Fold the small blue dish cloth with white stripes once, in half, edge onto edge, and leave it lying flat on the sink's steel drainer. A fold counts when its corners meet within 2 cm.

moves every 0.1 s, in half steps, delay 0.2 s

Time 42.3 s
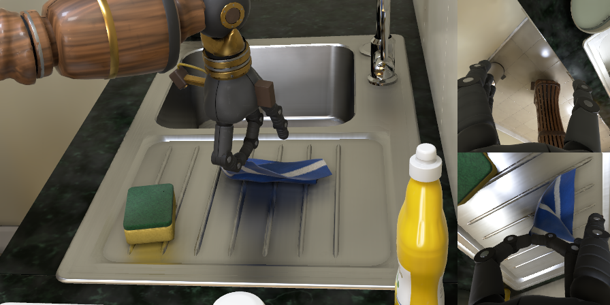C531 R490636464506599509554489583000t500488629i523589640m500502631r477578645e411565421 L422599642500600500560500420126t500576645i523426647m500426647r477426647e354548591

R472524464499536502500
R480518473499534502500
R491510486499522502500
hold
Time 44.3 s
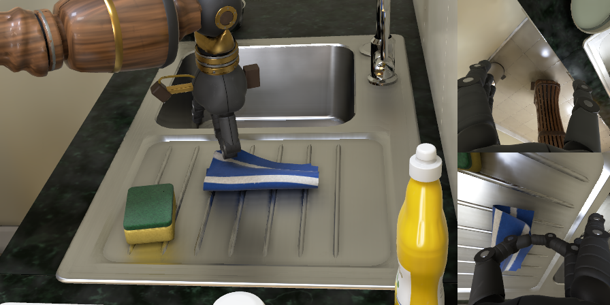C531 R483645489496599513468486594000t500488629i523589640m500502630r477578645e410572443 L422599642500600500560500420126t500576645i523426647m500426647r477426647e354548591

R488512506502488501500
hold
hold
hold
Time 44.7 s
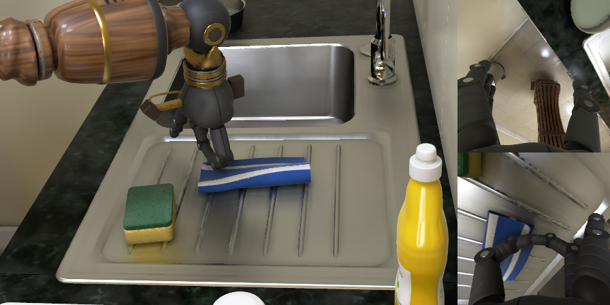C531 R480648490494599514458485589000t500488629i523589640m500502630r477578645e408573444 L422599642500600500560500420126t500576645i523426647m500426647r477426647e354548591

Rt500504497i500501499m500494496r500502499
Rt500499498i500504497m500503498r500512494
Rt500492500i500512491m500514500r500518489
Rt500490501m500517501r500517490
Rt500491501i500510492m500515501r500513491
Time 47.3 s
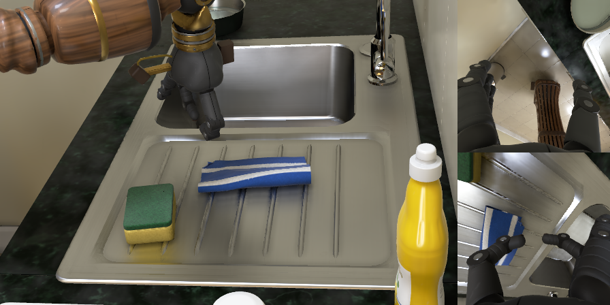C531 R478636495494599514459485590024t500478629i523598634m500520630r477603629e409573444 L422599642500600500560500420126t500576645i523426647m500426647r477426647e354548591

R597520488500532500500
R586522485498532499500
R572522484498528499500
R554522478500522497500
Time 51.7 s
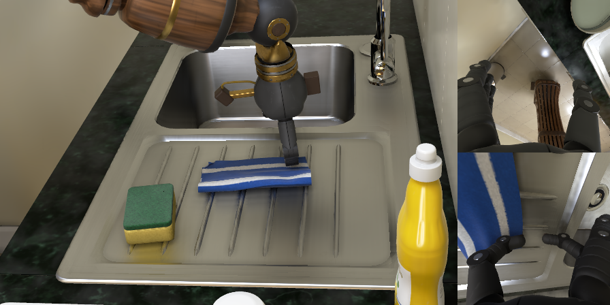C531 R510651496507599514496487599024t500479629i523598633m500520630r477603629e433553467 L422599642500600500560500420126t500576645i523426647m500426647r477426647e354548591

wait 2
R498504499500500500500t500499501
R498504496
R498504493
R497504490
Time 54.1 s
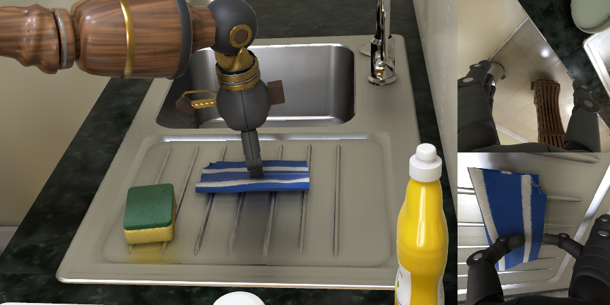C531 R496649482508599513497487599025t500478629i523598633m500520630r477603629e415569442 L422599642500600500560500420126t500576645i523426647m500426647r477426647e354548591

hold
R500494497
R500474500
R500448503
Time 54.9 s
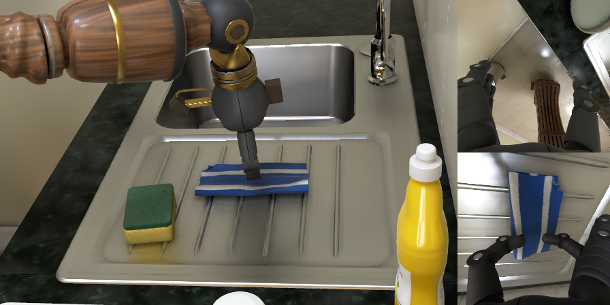C531 R496638478508599513497487599024t500478629i523598633m500520630r477603629e414568434 L422599642500600500560500420126t500576645i523426647m500426647r477426647e354548591

R502428521
R500448513
R500472507
hold
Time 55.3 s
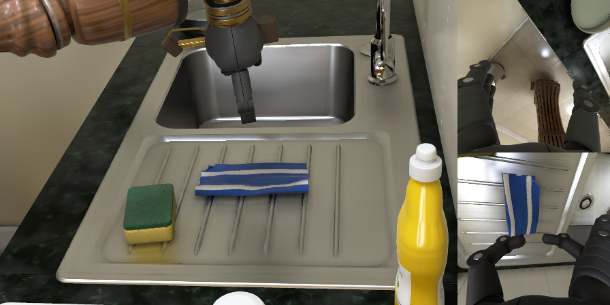C531 R496620483508599513497487599024t500478629i523598633m500520630r477603629e416566433 L422599642500600500560500420126t500576645i523426647m500426647r477426647e354548591

hold
hold
hold
R482480487t500495500m500505500
R465460474t500487502m500514503
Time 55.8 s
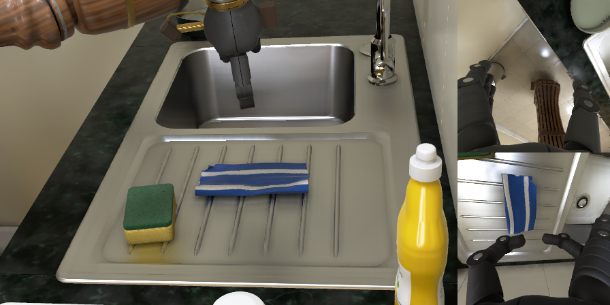C531 R496618483508599513497487599024t500478629i523598633m500520630r477603629e417566433 L422599642500600500560500420126t500576645i523426647m500426647r477426647e354548591

R453446462t500483507m500517508
R450442460t500487507
R454446465
R462456474
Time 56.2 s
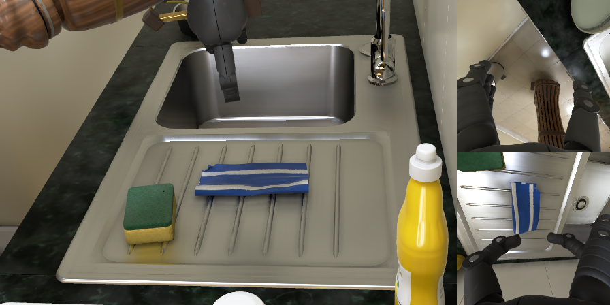C531 R488609478508599513497487599049t500467633i523598633m500534636r477603629e414561418 L422599642500600500560500420126t500576645i523426647m500426647r477426647e354548591

R478476486
hold
hold
R500498500t500499500
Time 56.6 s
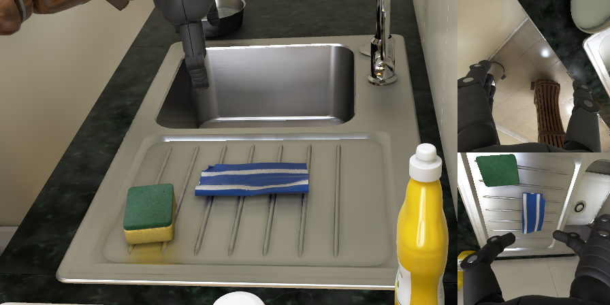C531 R481602473508599513497487599059t500461637i523598633m500538638r477603629e414556409 L422599642500600500560500420126t500576645i523426647m500426647r477426647e354548591

hold
hold
hold
hold
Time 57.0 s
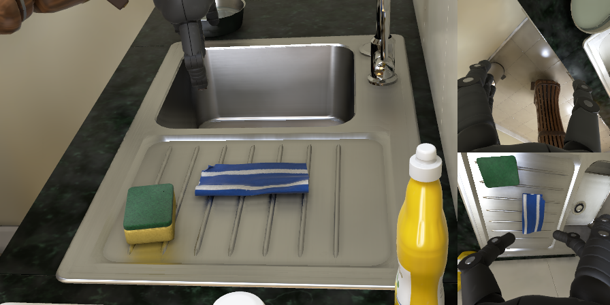C531 R482602473508599513497487599059t500461637i523598633m500538638r477603629e414556409 L422599642500600500560500420126t500576645i523426647m500426647r477426647e354548591

hold
hold
hold
hold
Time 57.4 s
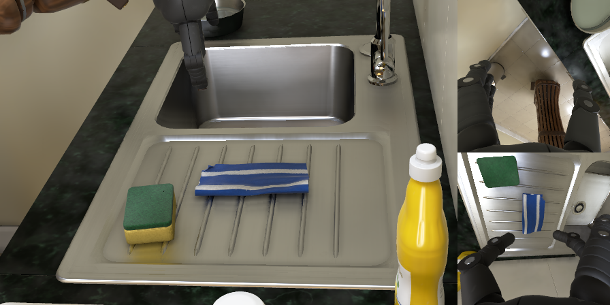C531 R482602473507599513497487599059t500461637i523598633m500538638r477603629e414556409 L422599642500600500560500420126t500576645i523426647m500426647r477426647e354548591

hold
hold
hold
hold
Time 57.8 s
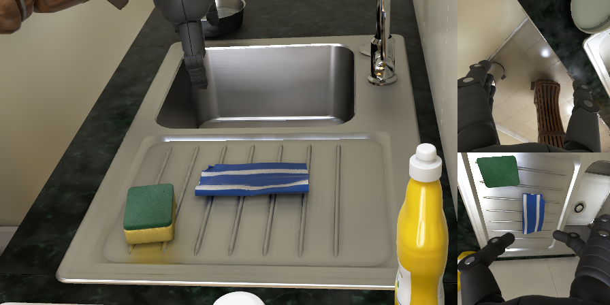C531 R482602473507599513497487599059t500460637i523598633m500538638r477603629e414556409 L422599642500600500560500420126t500576645i523426647m500426647r477426647e354548591

done
